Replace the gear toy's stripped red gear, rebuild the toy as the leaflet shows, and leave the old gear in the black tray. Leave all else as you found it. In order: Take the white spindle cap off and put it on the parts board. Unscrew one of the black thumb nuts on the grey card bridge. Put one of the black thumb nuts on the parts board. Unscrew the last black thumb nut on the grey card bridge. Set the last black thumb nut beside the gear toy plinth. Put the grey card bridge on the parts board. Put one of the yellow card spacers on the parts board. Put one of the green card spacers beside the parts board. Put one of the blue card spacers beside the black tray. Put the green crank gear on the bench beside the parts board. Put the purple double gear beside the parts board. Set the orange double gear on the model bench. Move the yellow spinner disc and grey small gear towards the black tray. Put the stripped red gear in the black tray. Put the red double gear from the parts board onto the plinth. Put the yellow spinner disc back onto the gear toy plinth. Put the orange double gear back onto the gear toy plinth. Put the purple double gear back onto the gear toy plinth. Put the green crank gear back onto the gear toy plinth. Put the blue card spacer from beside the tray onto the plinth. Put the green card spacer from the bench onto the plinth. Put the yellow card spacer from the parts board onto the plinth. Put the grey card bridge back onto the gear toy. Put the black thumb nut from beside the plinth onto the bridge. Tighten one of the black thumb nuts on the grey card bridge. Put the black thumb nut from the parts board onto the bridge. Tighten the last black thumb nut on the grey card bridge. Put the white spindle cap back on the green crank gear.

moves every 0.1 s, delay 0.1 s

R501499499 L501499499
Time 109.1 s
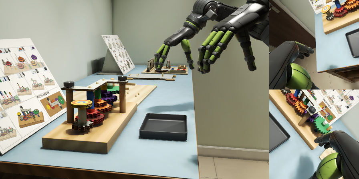C512 R535530491500600500401500487096t515488623i521606624m504606625r487607622l472604602e625495531 L551519404500600500599500513096t515512623i521394624m504394625r487393622l472396602e582504339

R501497499 L501498499
R501494499e500496500 L501494499e500495501
R501489499e500491501 L501489499e500490501
R501484499e500486501 L501485499e500485501
R501481499e500483501 L501481499e500482501
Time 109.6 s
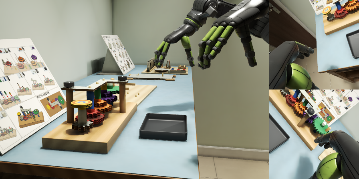C512 R535527491500600500401500487096t515488623i521606624m504606625r487607622l472604602e625493531 L551515404500600499599500513096t515512623i521394624m504394625r487393622l472396602e582501339

R501477499e500480500 L501477499e500478502
R501472499e500477499 L501473499e501476502
R501475499e500478499 L501476499e500478502
R501478499e500480500 L501478499e500479502
R501480499e500482501 L501480500e500480501
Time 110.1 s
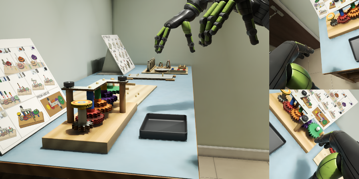C512 R535514491500600500401500487096t515488623i521606624m504606625r487607622l472604602e625481530 L551503404500600499599500513096t515512623i521394624m504394625r487393622l472396602e582490339

R501479499e500481501 L502480500e500480501
R501478499e500481501 L502479499e500480501
R501479499e500481501 L501479499e500480501
R501479499e500481501 L501479499e500480501
R501478499e501480500 L501478499e500479501
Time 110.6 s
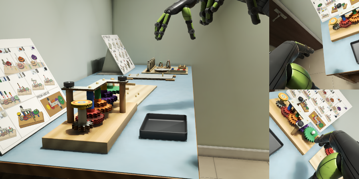C512 R535503491500600500401500487096t515488623i521606624m504606625r487607622l472604602e625470530 L551492404500600499599500513096t515512623i521394624m504394625r487393622l472396602e582478339

R502478499e501480500 L501478499e500480501
R502480499e500482501 L502480499e500481501
R501479499e500481501 L502480499e500480501
R501479499e500481501 L501480499e500480500
R501479499e500481501 L501479499e500480501
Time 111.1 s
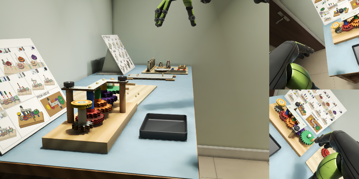C512 R535492491500600500401500487096t515488623i521606624m504606625r487607622l472604602e625459530 L551481404500600499599500513096t515512623i521394624m504394625r487393622l472396602e582467339

R502479499e500481501 L502479499e500480501
R502477499e500480500 L502478499e500479501
R501478499e500480500 L502479499e500480501
R501479499e500481500 L501480499e500481501
R502481499e500482501 L501480499e500482501
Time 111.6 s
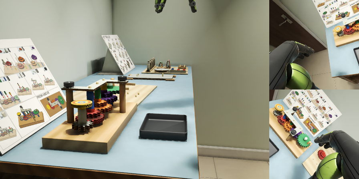C512 R535480491500600500401500487096t515488623i521606624m504606625r487607622l472604602e625446530 L551468404500600499599500513096t515512623i521394624m504394625r487393622l472396602e582454339

R502480499e500482501 L501480499e500481501
R501479499e500481501 L502480499e500481501
R501481499e499482501 L502482498e499482500
R502486499e500485502 L502487498e499485499
R502492499e500491501 L501492499e499491500
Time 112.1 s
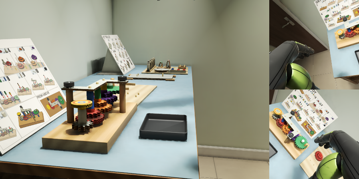C512 R535471491500600500401500487096t515488623i521606624m504606625r487607622l472604602e625437530 L551460404500600499599500513096t515512623i521394624m504394625r487393622l472396602e582446339

hold
hold
hold
hold
hold
hold
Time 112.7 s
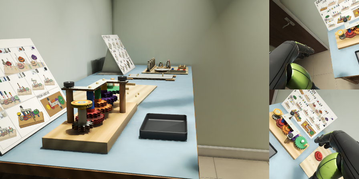C512 R535470491500600500401500487096t515488623i521606624m504606625r487607622l472604602e625435531 L551459404500600499599500513096t515512623i521394624m504394625r487393622l472396602e582443339

Rr500498500
Ri501500500m501500500r500475500l501490505
Ri502500500m502500500r501445484l504460505
Ri502500500r502442458l507438483
Rr502465448l506450456
Rr501489468l503479457
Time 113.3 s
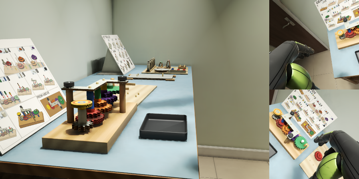C512 R535470491500600500401500487096t515488623i523605624m506606625r489550603l476560605e625435531 L551459404500600499599500513096t515512623i521394624m504394625r487393622l472396602e582443339

Rl500499478
Rr501500498l500501495
R501500499t500506501i500491501m500493500r500501495l500500496
R502507501500501500500t500512501i500485501m500488500
R504517503500503500500t500513501i500487500m500488500
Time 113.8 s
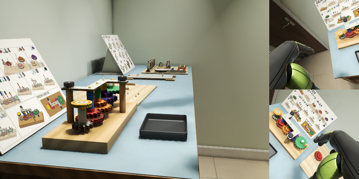C512 R535470491500600500401500487096t515489623i523602625m506604625r490540569l479539562e625435531 L551459404500600499599500513096t515512623i521394624m504394625r487393622l472396602e582443339

R507528505501504501500t500513500i501489500m500488500
R509538507501505501500t500513500i501488500m500488500
R508544509500505500500t500513500i500488500m500488500
R507547510500505500500t500512500i500488500m501488500
R506544508500505500500t500510500i500489500m501488500e504533508
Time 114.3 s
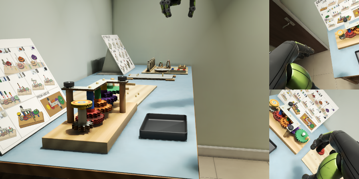C512 R538488495499600500400499495056t515511624i524580625m506583625r490540566l478539560e627449536 L551458404500600499599500513096t515512623i521394624m504394625r487393622l472396602e582443339

R505540506500505500500t500509500i500495500m500490500e507505502
R507542508501505500500t500502500i500497500m500495500
R508547509501505500500t500503500m500497500
R507548508500505500500t500503499i500497499m500497499
R505545506500505500500t501516496i499491498m499492497r500500498l501501498
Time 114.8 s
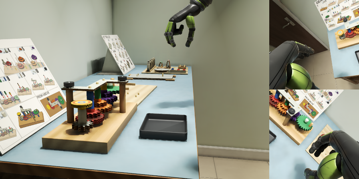C512 R541516500500600500400500506033t515522624i524570625m507570625r490540566l478539560e631455538 L551458404500600500599500513096t515512623i521394624m504394625r487393622l472396602e582443339

R504537504500504500500t500506499i499497499m500497499r501500500l501500499
R504528504500503500500t501513497i499494499m500495499r500500498l500501498
R503516503t499492502i501505501m500505502r500500501l500500501
R502505500501501500500
hold
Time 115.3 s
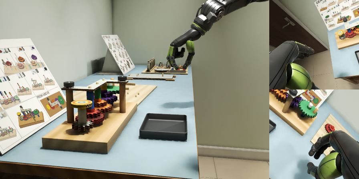C512 R542532503500600500401500511021t515530623i523566624m506567625r490540565l479539559e629459539 L551459404500600499599500513096t515512623i521394624m504394625r487393622l472396602e582443339

Rr500500501
hold
hold
hold
R502497499
hold
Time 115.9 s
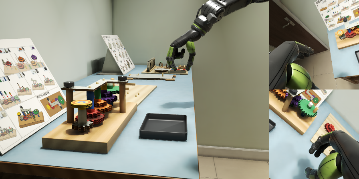C512 R542532503500600501401500511030t515524624i524569625m506569625r490540566l479539559e629459539 L551459404500600499599500513096t515512623i521394624m504394625r487393622l472396602e582443339

hold
hold
B503498503
B512492509
B525485518
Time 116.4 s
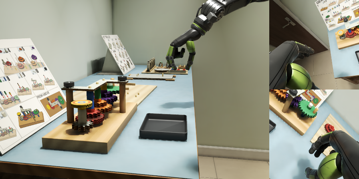C512 R540531502500600501401499510030t515524624i524569625m506569625r490540566l479539559e625458540 L550458403499600500599501515096t515512623i521394624m504394625r487393622l472396602e580443339

B536479526
B544474532
B549471536
B550471537
L504498497 B548472535
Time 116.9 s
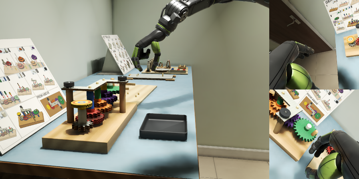C512 R506532498500600500400500500030t515524624i524569625m506569625r490540566l479539559e593459544 L526459402500600499597500525096t515512623i521394624m504394625r487393622l472396602e567443340

R504496497500500501500 B543475532
R505496498 B535480526
B525486518
B513492509
hold
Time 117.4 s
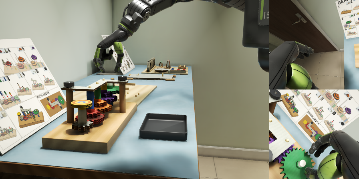C512 R476532490500600500401500490030t515524624i524569625m506569625r490540566l479539559e554457545 L506459396500600500594500535096t515512623i521394624m504394625r487393622l472396602e552443338

hold
hold
hold
hold
hold
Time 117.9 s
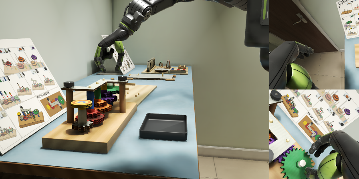C512 R478531490499600500401499490030t515524624i524569625m506569625r490540566l479539559e555458545 L508458396500600499594500535096t515512623i521394624m504394625r487393622l472396602e552443339

hold
hold
hold
R503499499
R504505499
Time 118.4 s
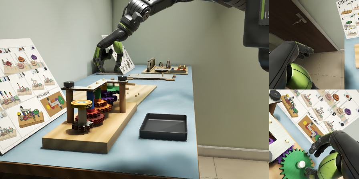C512 R478532490499600500401500490030t515524624i524569625m506569625r490540566l479539559e554458545 L508458396500600499594500535096t515512623i521394624m504394625r487393622l472396602e552443339

R505511499
R504516500
R503519500
R502516499
R501511499
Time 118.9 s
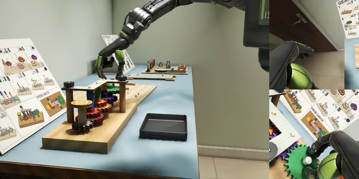C512 R479540490500600500401500490030t515524624i524569625m506569625r490540566l479539559e553461545 L507459396500600499594500535096t515512623i521394624m504394625r487393622l472396602e552443339

R501505499
hold
hold
Rt500506500i500495500m500494500
Rt500512500i500489500m500488500
Rt500504500i500497501m500497500
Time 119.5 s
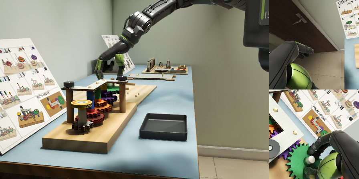C512 R479542490500600500401500490028t515525624i524568625m506568625r490540566l479539559e553463545 L508458396500600499594500535096t515512623i521394624m504394625r487393622l472396602e552443339

Rt501507498i499498499m500497498r500500499l500500499
Rt502511496i498496498m500496497r500500497l500500497
Rt502520493i498490497m500490496l501500497
Rt501514496i499491498m500492498r500500497
R502499500r500500497l501501498
